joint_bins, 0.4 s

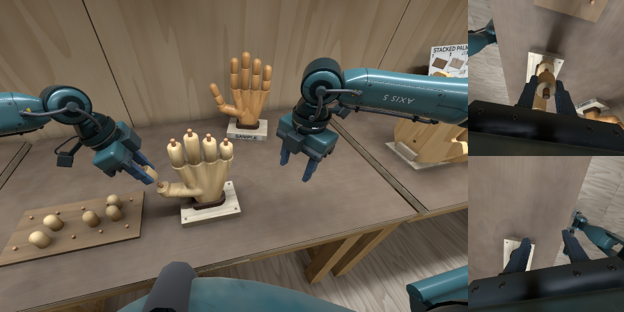R joints 91 59 -89 118 -89 91 -57, 399 -240 201, 0 0 -100, -91 -43 0, 56. L joints 102 39 -109 97 -68 60 140, 480 102 187, 0 -38 -93, 100 -1 0, 31. Torso joints 474. Base. Camera 110 -20 556, 70 -17 -69, -24 -97 0

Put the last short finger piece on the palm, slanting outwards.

128 128 128 128 128 128 128 129 125 126 127 126 128 127 128 0 128 128 128 128
